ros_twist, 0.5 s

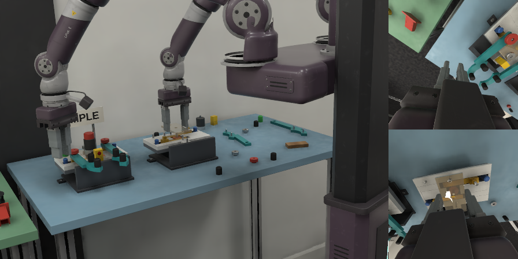R 497 40 101, 1 0 -100, -25 -97 -1, 55. L 444 480 141, 1 1 -100, 28 -96 -1, 21. Base. Camera -671 1072 527, 70 -66 -27, -70 -71 -5

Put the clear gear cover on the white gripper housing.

right_twist: {linear: {x: -0.003, y: -0.001, z: -0.012}, angular: {x: 0.00, y: 0.02, z: 0.02}}
right_gripper: {position: 0.045}
left_twist: {linear: {x: 0.000, y: 0.000, z: 0.000}, angular: {x: 0.00, y: 0.00, z: 0.00}}
left_gripper: {position: 0.021}
cmd_vel: {linear: {x: 0.000, y: 0.000}, angular: {z: 0.000}}
